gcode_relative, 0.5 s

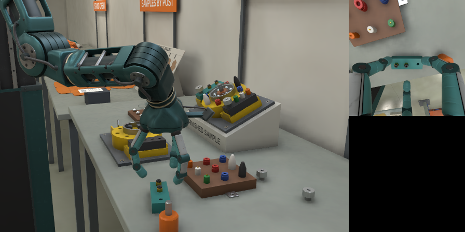R 404 246 74, 0 0 -100, 56 -83 0, 74, tips 0 -46 153, 39 23 152, -39 22 153. Base. Camera 1052 -132 400, -82 51 -27, 53 85 0

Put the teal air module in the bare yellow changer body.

G91 G1 X0.2 Y0.1 Z-26.4 A0.0 B0.0 C0.0 S74.3
